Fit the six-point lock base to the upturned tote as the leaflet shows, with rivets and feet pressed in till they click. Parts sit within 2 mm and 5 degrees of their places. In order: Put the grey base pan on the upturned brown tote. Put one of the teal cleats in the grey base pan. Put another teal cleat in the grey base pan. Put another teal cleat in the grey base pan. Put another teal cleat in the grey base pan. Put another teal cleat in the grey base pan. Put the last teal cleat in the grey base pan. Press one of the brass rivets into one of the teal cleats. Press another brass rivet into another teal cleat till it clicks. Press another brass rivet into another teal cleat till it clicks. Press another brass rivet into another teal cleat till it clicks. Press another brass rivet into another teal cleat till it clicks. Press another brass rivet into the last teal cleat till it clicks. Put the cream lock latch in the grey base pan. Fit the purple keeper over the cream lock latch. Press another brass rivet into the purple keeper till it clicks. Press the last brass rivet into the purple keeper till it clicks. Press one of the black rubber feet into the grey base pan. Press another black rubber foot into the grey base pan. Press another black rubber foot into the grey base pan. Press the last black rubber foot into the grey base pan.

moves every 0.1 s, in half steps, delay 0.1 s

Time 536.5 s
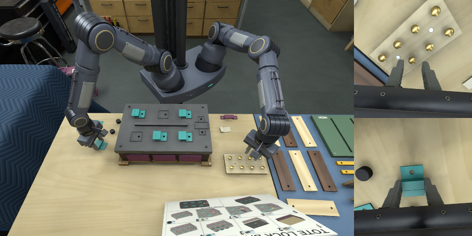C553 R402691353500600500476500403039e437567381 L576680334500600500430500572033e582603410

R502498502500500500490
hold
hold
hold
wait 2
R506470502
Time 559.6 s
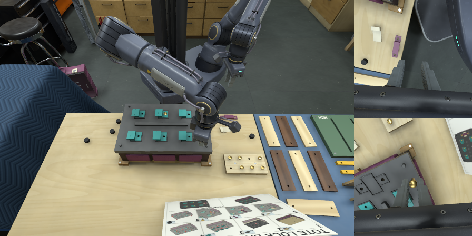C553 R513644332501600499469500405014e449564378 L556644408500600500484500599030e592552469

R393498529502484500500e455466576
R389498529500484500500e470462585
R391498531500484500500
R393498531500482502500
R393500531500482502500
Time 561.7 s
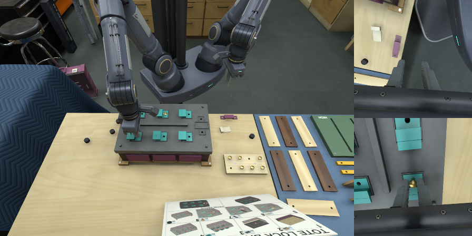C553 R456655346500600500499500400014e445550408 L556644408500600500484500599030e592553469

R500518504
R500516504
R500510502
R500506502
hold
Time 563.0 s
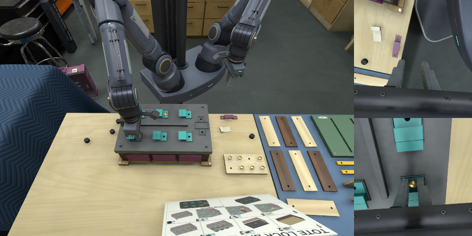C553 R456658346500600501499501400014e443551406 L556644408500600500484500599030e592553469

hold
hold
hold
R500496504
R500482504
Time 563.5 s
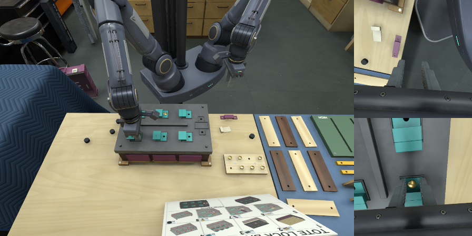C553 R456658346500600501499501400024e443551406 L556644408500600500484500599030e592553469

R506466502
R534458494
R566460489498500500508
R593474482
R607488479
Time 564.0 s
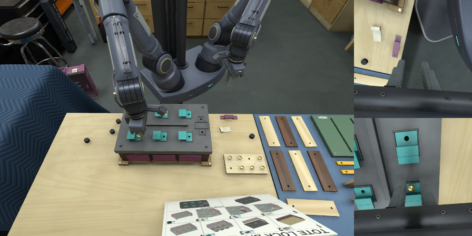C553 R468650344500600500499500400030e445550407 L556644408500600500484500599030e592553469

R613498477e467540425
R611498479
R611498479
R615498479500500498500
R615500479
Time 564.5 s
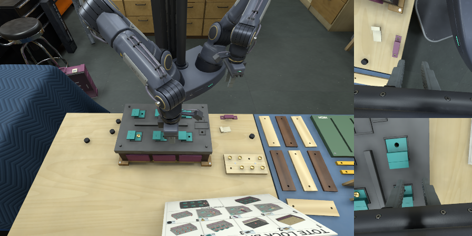C553 R497650338500600500499500400032e443561385 L556644408500600500484500599030e592552469

R615500479
R609502479
R613502479
R611506479e575548433
R613510479e583550436
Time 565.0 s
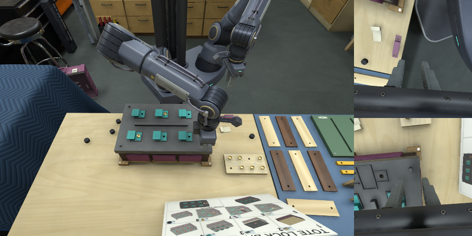C553 R527650332500600500499500400032e459572366 L556644408500600500484500599030e592552469

R605526479
R601540479
R597554482
R593560482
R593566482
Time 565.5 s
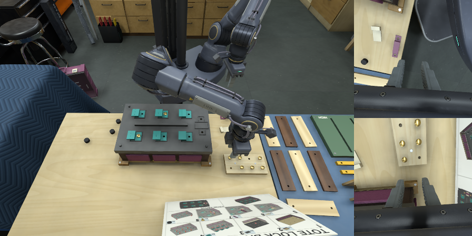C553 R554662327500600500499500400032e483586355 L556644408500600500484500599030e592552469

R589564482
R585560482
R579558482
R559548487
R534534492e540544500
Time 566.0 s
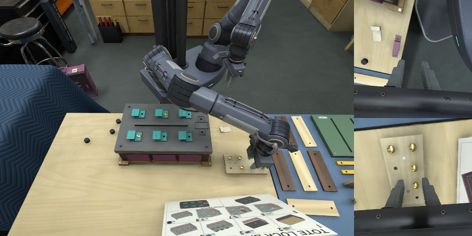C553 R575677323500600500499500400032e505602354 L556644408500600500484500599030e592552469

R514516495
hold
R498498500
R498500502500500500500
hold
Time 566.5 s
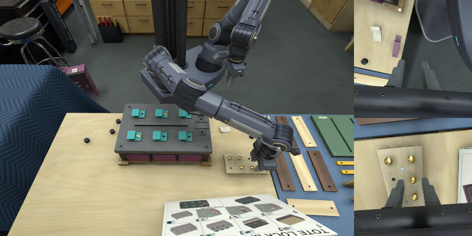C553 R577680322500600500499500400032e507605354 L556644408500600500484500599030e592552470

R498498500
R498500500
R496514500
R496526502
R498524502
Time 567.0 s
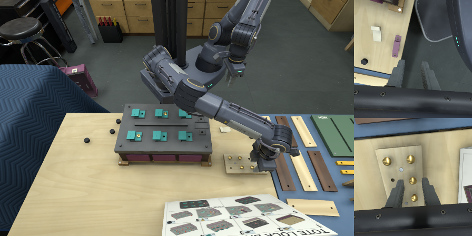C553 R576683322500600500499500400032e507607354 L556644408500600500484500599030e592552470

R500512502500500500477
R500502502
R498500502
hold
hold
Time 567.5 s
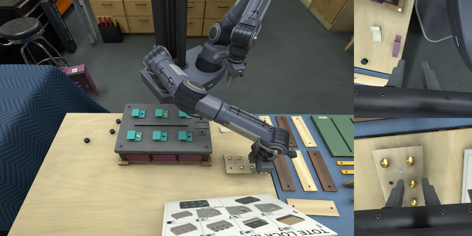C553 R576685322500600500499500400020e507608353 L556644408500600500484500599030e592552470

R500498502
hold
hold
R500498502498500500494
R500498502498500500504
R498498502500500500500
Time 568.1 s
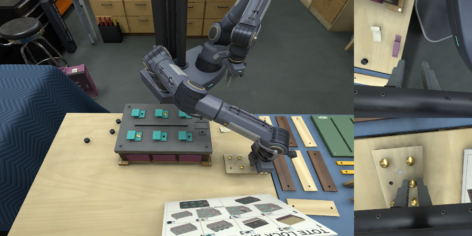C553 R577685322500600499499499400014e507607354 L556644408500600500484500599030e592552470

hold
R498496502
R500482502
R500466502
R500448502
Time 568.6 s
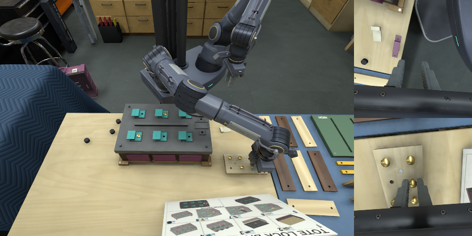C553 R577681322500600500499500400014e507606354 L556644408500600500484500599030e592552470

R494440504
R471436513
R443440527
R423442535e416440498
R414440542
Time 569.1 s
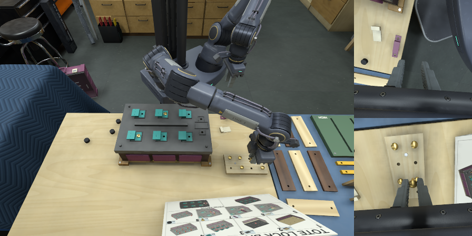C553 R567666326501600499499499400014e494592354 L556644408500600500484500599030e592552469

R412442542
R410440542
R412442542
R408442544
R408452544e416450544
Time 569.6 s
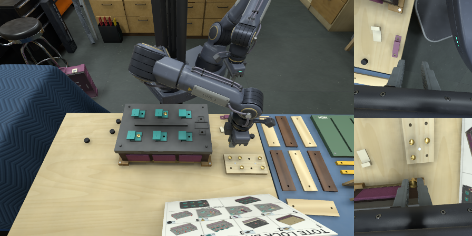C553 R546653336501600499499499400014e475578359 L556644408500600500484500599030e592552469

R406462546
R400472546
R398480549
R400486548
R398490549
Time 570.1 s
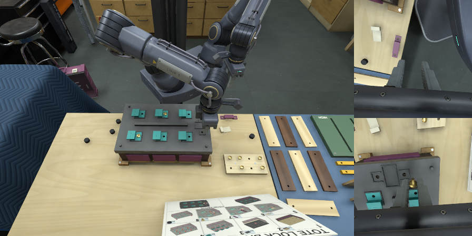C553 R518645348500600499499499400014e451561380 L556644408500600500484500599030e592552469

R396492551
R398496549
R398498549
R398500549
R400498548
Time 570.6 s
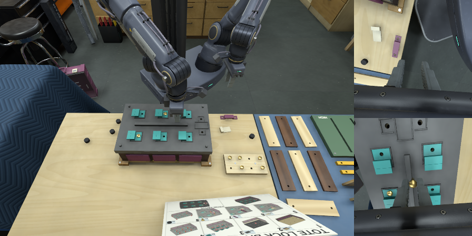C553 R493644359501600500498500400014e448549408 L556644408500600500484500599030e592552469

R400498548
R396500551
R396504549
R402514546e536498544
R412526542
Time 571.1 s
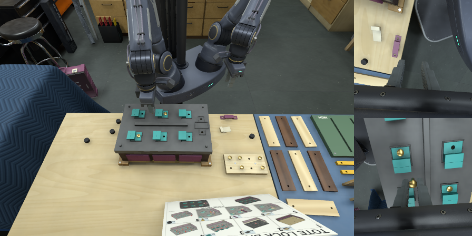C553 R465645371501600499498500400014e464543437 L556644408500600500484500599030e592552469

R441534529
R469532515
R488520507
hold
R500500502498500502500
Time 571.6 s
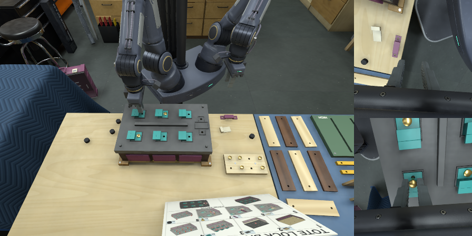C553 R456651375500600500498500400014e464543435 L556644408500600500484500599030e592552469

hold
hold
R500502500
R500504502
R500508502
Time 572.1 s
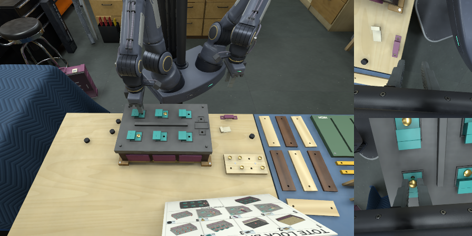C553 R457652375500600499498499400014e464543435 L556644408500600500484500599030e592552469

R500512502
R500516502
R500518502
R500520502
R500518502
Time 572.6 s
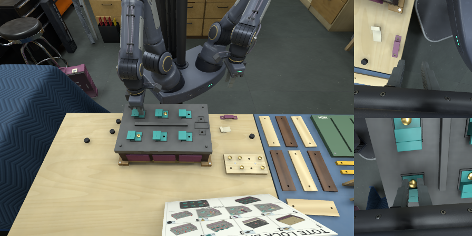C553 R457657375500600499498499400014e462543431 L556644408500600500484500599030e592552469

R500514502
R500512502
hold
hold
hold
R500500502
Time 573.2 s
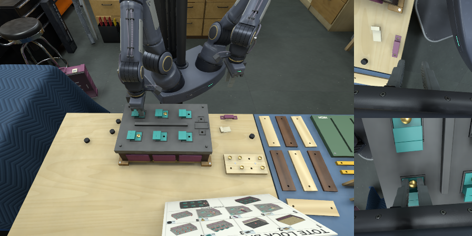C553 R457658375499600499498499400014e461543429 L556644408500600500484500599030e592552469

R500496502
hold
hold
R500496500500500500514
R500498500500500500510
hold
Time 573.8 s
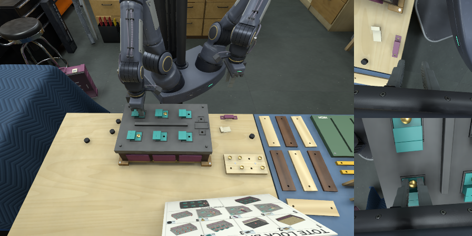C553 R457658375500600500498500400014e461543430 L556644408500600500484500599030e592552469

hold
hold
R500496502
R500482504
R504468502
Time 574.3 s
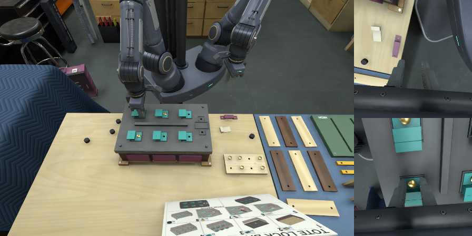C553 R457657375500600499498499400024e462543431 L556644408500600500484500599030e592552469

R530460491
R561460477500500500508e504500510
R585474468e489500484
R598490462e472502455
R602500461500500498500
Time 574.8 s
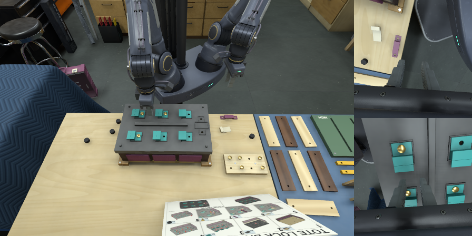C553 R473649369499600499498499400024e461543430 L556644408500600500484500599030e592552469

R604500459
R602500459
R606500459
R602500461500500498500
R606500459
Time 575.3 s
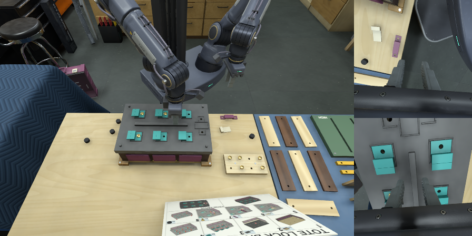C553 R500650358500600500499500400032e445553399 L556644408500600500484500599030e592552469

R604502459
R602504461
R602508463
R600510463
R602516461
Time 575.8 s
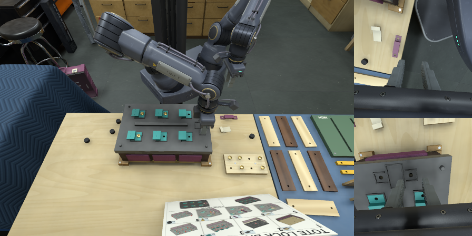C553 R525651349500600500499500400032e453565374 L556644408500600500484500599030e592552469

R598522462
R593542466500500498500e579560440
R581560470e574564449
R577572471e576566457
R575570471e577564467
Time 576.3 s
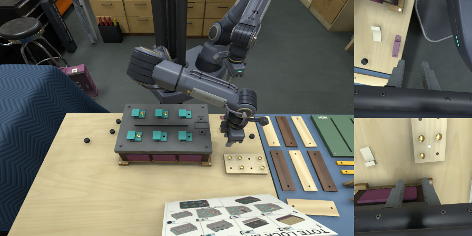C553 R551664339500600500499500400032e478583356 L556644408500600500484500599030e592552469

R573570471
R565564473
R545552482
R526538489
R510518496
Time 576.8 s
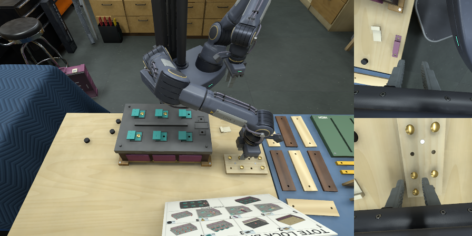C553 R566679334500600500499500400032e493596352 L556644408500600500484500599030e592552469

R502504498
hold
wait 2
R496514502
R496528502
R496526502
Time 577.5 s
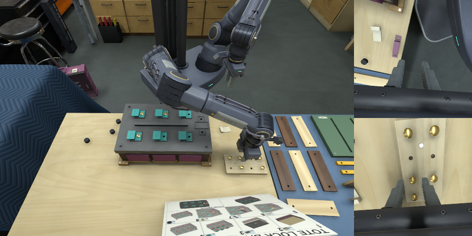C553 R566682333500600500499500400032e494598352 L556644408500600500484500599030e592552469

R498510502500500500477
R498502502
hold
R500500500
hold
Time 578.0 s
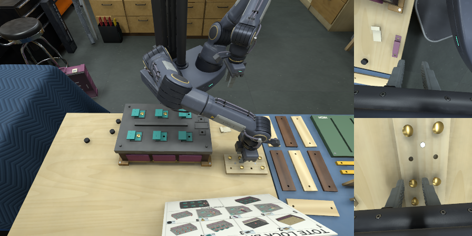C553 R565685333500600500499500400027e494599352 L556644408500600500484500599030e592552469

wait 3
R498498502500500500494
R498498502500500500504
hold
R500498502
R500496502
R500484502
R500466502
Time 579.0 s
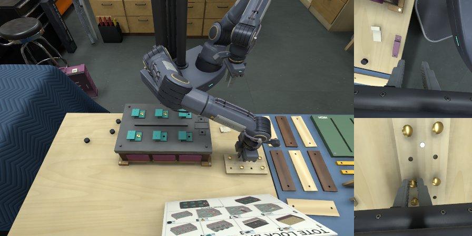C553 R565685333500600500499500400014e494599352 L556644408500600500484500599030e592552469

R500448502e494482506
R496438504e488476507
R477434519e470462509
R455434534e451448514
R438438547e437442521
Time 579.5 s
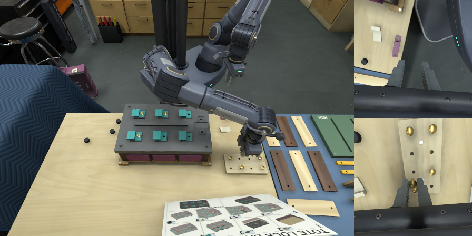C553 R563670335500600500499500400014e487589354 L556644408500600500484500599030e592552469

R432434553e431438527
R430434555e429438533
R428434555e430440541
R426440557e430442547
R425448559e430446555
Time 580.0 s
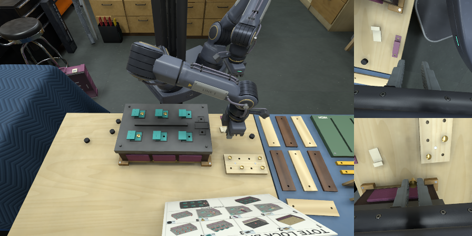C553 R546655347501600499499499400014e472576361 L556644408500600500484500599030e592552469

R419462562e429446563
R417476564e431450571
R415488566
R413496568
R417504566
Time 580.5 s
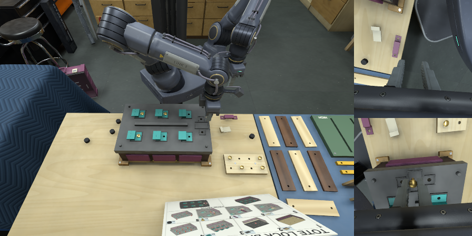C553 R523647364500600500499500400014e451558384 L556644408500600500484500599030e592552469

R425512559
R448520540
R473524521
R490516508
hold
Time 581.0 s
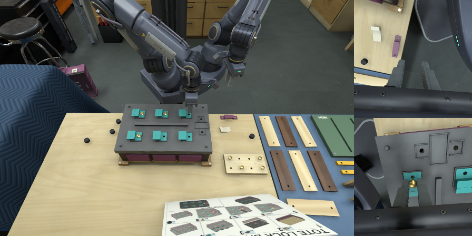C553 R509651374500600500499500400014e447552400 L556644408500600500484500599030e592553469

hold
hold
R500502502
R500504502
R500508502
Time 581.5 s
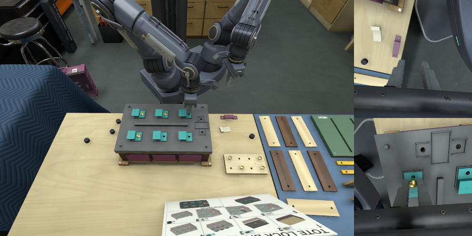C553 R509652374500600500499500400014e447552399 L556644408500600500484500599030e592552469

R500510502
R500516502
R500520502
R500520502
R498518502
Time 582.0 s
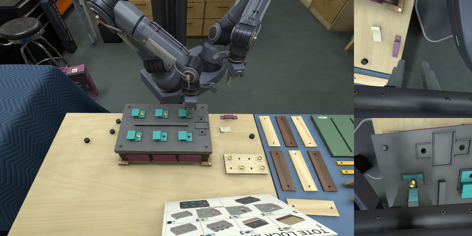C553 R509656374500600500499500400014e447554395 L556644408500600500484500599030e592552469

R498514502
R500510502
R500506502
hold
hold
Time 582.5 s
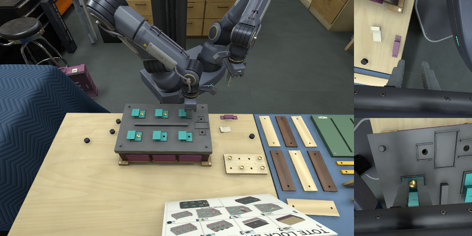C553 R509658374500600500499500400014e447555392 L556644408500600500484500599030e592552469

hold
R500500500
R500496500
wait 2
R500498500500500500514
R500498500500500500510e496504494
Re496504496
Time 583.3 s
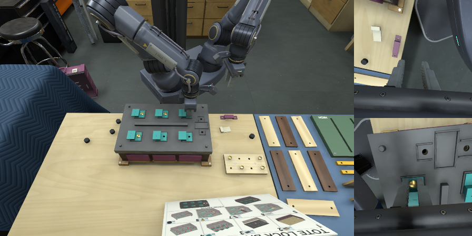C553 R509658374500600501499501400014e447555392 L556644408500600500484500599030e592552469

hold
hold
R498496504
R498482504
R504468498
